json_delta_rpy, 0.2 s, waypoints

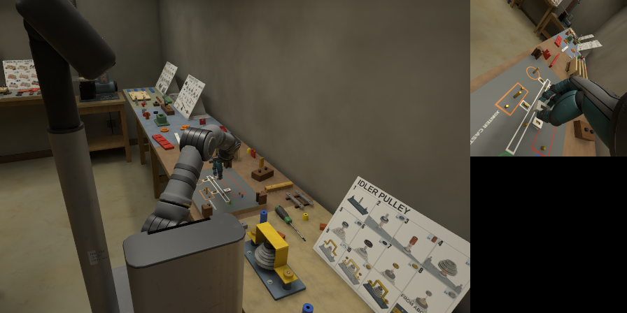R 522 -322 119, -1 1 -100, 100 -5 -1, 12, tips 12 24 104, 23 46 105, 3 51 105. Base. Camera -594 107 765, 83 -37 -42, -40 -91 2

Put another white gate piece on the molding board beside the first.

{"arm": {"position": {"x": 20.5, "y": 6.7, "z": -31.3}, "rotation": {"roll": -0.1, "pitch": -0.8, "yaw": 0.9}, "grip": 0.00, "thumb": {"thumb_x": 3.0, "thumb_y": 22.1, "thumb_z": -8.1}, "index": {"index_x": -6.4, "index_y": -14.9, "index_z": -6.8}, "middle": {"middle_x": 0.2, "middle_y": -6.1, "middle_z": -2.6}}, "base": {"forward": -0.1, "left": 0.0, "turn_left": 0.0}}
